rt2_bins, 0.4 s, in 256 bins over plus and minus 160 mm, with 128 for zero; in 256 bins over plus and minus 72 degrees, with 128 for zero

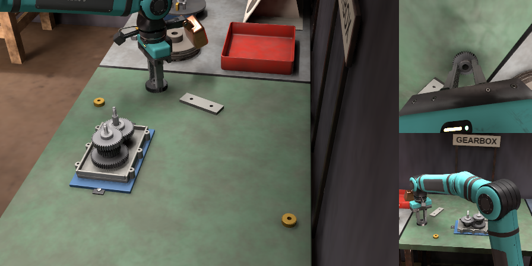R 779 65 864, 0 0 -100, 0 100 0, 29. Camera 379 -986 1563, 35 70 -62, 89 -46 -1

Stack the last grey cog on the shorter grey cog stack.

0 128 128 147 128 128 128 254
